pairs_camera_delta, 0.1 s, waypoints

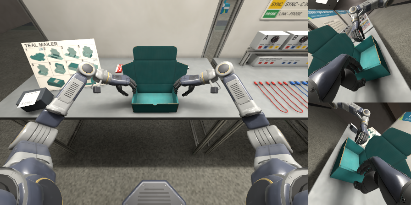R 149 -54 644, -24 55 80, -93 -36 -4, 28, tips 15 25 124, 21 68 125, 4 69 127, -13 68 122, -28 71 109. L -137 -55 645, 25 54 80, -93 36 4, 26, tips 15 -26 124, 21 -68 126, 4 -66 126, -12 -68 121, -28 -71 109. Base. Head 0 49. Camera 1399, 0 -66 -75

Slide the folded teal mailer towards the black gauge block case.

R: position x=+0 y=-9 z=+15 rotation rx=-0.1 ry=-0.2 rz=-1.1 grip=+1 thumb thumb_x=+1 thumb_y=-1 thumb_z=-1 index index_x=+0 index_y=-1 index_z=+0 middle middle_x=-1 middle_y=+1 middle_z=+0 ring ring_x=+0 ring_y=+0 ring_z=+0 little little_x=+0 little_y=+0 little_z=+1 | L: position x=+0 y=-8 z=+16 rotation rx=-0.4 ry=-1.1 rz=-0.1 grip=+1 thumb thumb_x=+0 thumb_y=-1 thumb_z=+0 index index_x=+0 index_y=+0 index_z=-1 middle middle_x=-1 middle_y=-4 middle_z=+1 ring ring_x=+0 ring_y=+0 ring_z=+0 little little_x=+0 little_y=+0 little_z=+0 | base forward=+1 left=+0 turn_left=+0.0 | head pan=-0.1 tilt=+0.0
